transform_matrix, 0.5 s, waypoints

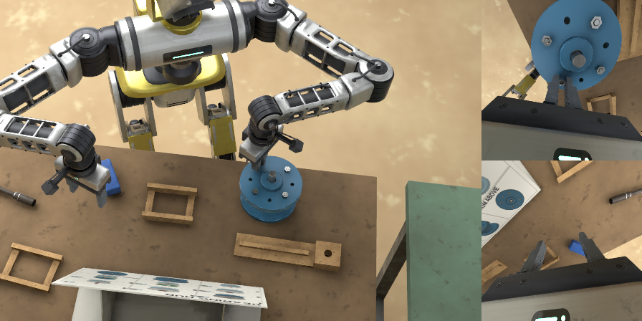R 361 -294 962, 0 0 -100, -72 -70 0, 65. L 344 115 900, 0 1 -100, 59 -80 -1, 12. Base. Camera 1249 -288 2466, -50 20 -84, 28 96 6
right matrix: 0.699 -0.715 -0.002 0.361 -0.715 -0.699 -0.002 -0.294 0.000 0.003 -1.000 0.962; gripper: 0.065
left matrix: 0.804 0.594 0.001 0.344 0.594 -0.804 0.009 0.115 0.007 -0.007 -1.000 0.900; gripper: 0.012
base: 0.000 0.000 0.000

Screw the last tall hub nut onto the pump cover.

right matrix: 0.699 -0.715 -0.003 0.362 -0.715 -0.699 -0.002 -0.294 -0.001 0.003 -1.000 0.961
left matrix: 0.804 0.595 0.002 0.343 0.595 -0.804 0.009 0.113 0.007 -0.006 -1.000 0.898; gripper: 0.000
